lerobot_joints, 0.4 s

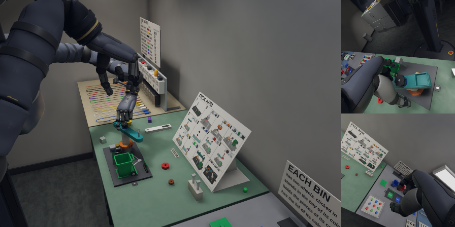R joints 93 70 -44 119 92 -103 37, 419 -300 557, 0 0 -100, 98 19 0, 23, tips 14 21 124, 15 74 125, 6 43 74, -10 40 66, -21 39 59. L joints 65 57 -84 98 112 -74 -90, 416 229 169, 0 1 -100, 53 85 1, 63, tips 15 4 125, 14 -103 124, 6 -44 74, -10 -40 66, -22 -39 60. Torso joints 820. Base. Camera 426 -872 788, 17 87 -47, 98 -18 1
{"right_j1.pos": 93.5, "right_j2.pos": 69.5, "right_j3.pos": -44.0, "right_j4.pos": 119.2, "right_j5.pos": 92.2, "right_j6.pos": -103.2, "right_j7.pos": 37.2, "right_grip.pos": 24, "right_thumb_x.pos": 14.5, "right_thumb_y.pos": 20.7, "right_thumb_z.pos": 124.1, "right_index_x.pos": 14.8, "right_index_y.pos": 73.6, "right_index_z.pos": 125.1, "right_middle_x.pos": 6.4, "right_middle_y.pos": 43.3, "right_middle_z.pos": 74.0, "right_ring_x.pos": -9.8, "right_ring_y.pos": 39.9, "right_ring_z.pos": 65.7, "right_little_x.pos": -21.1, "right_little_y.pos": 38.7, "right_little_z.pos": 59.3, "left_j1.pos": 64.8, "left_j2.pos": 57.5, "left_j3.pos": -83.8, "left_j4.pos": 98.1, "left_j5.pos": 112.0, "left_j6.pos": -74.0, "left_j7.pos": -90.3, "left_grip.pos": 65, "left_thumb_x.pos": 15.1, "left_thumb_y.pos": 4.4, "left_thumb_z.pos": 124.6, "left_index_x.pos": 14.2, "left_index_y.pos": -102.7, "left_index_z.pos": 124.0, "left_middle_x.pos": 6.0, "left_middle_y.pos": -43.7, "left_middle_z.pos": 74.1, "left_ring_x.pos": -10.0, "left_ring_y.pos": -39.9, "left_ring_z.pos": 66.1, "left_little_x.pos": -21.6, "left_little_y.pos": -39.2, "left_little_z.pos": 59.5, "t1.pos": 819.7, "forward.pos": 0.0, "left.pos": 0.0, "turn_left.pos": 0.0}

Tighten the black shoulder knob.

{"right_j1.pos": 93.5, "right_j2.pos": 69.5, "right_j3.pos": -44.0, "right_j4.pos": 119.2, "right_j5.pos": 92.2, "right_j6.pos": -103.3, "right_j7.pos": 37.3, "right_grip.pos": 24, "right_thumb_x.pos": 14.6, "right_thumb_y.pos": 20.6, "right_thumb_z.pos": 124.2, "right_index_x.pos": 14.8, "right_index_y.pos": 73.3, "right_index_z.pos": 125.1, "right_middle_x.pos": 6.3, "right_middle_y.pos": 43.7, "right_middle_z.pos": 73.4, "right_ring_x.pos": -9.9, "right_ring_y.pos": 40.0, "right_ring_z.pos": 65.7, "right_little_x.pos": -20.8, "right_little_y.pos": 38.6, "right_little_z.pos": 59.2, "left_j1.pos": 64.8, "left_j2.pos": 57.4, "left_j3.pos": -83.7, "left_j4.pos": 98.6, "left_j5.pos": 112.0, "left_j6.pos": -73.9, "left_j7.pos": -89.7, "left_grip.pos": 63, "left_thumb_x.pos": 15.2, "left_thumb_y.pos": 4.4, "left_thumb_z.pos": 124.6, "left_index_x.pos": 15.1, "left_index_y.pos": -99.2, "left_index_z.pos": 124.9, "left_middle_x.pos": 5.8, "left_middle_y.pos": -43.5, "left_middle_z.pos": 73.9, "left_ring_x.pos": -10.0, "left_ring_y.pos": -39.9, "left_ring_z.pos": 66.1, "left_little_x.pos": -21.4, "left_little_y.pos": -39.2, "left_little_z.pos": 59.6, "t1.pos": 819.7, "forward.pos": 0.3, "left.pos": 0.0, "turn_left.pos": 0.0}
